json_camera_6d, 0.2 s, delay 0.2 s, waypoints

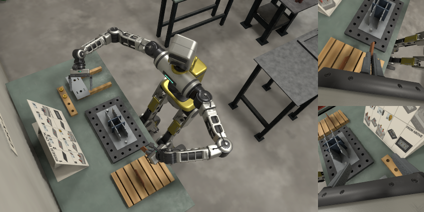R -476 -105 1744, 2 98 17, -99 4 -17, 108. L -56 252 1585, -53 -1 85, 70 -57 43, 5. Base. Camera 1658, 12 -50 -86
{"right": {"position": [-0.476, -0.105, 1.744], "rotation": [0.171, 0.169, -0.971, -0.985, 0.045, -0.165], "gripper": 0.108}, "left": {"position": [-0.056, 0.252, 1.585], "rotation": [-0.479, -0.821, -0.310, 0.699, -0.571, 0.431], "gripper": 0.005}, "base": [0.000, 0.000, 0.000]}

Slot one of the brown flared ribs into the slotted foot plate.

{"right": {"position": [-0.476, -0.106, 1.744], "rotation": [0.169, 0.169, -0.971, -0.986, 0.042, -0.164], "gripper": 0.108}, "left": {"position": [-0.112, 0.192, 1.611], "rotation": [-0.611, -0.666, -0.428, 0.457, -0.738, 0.496], "gripper": 0.000}, "base": [0.000, 0.000, 0.000]}
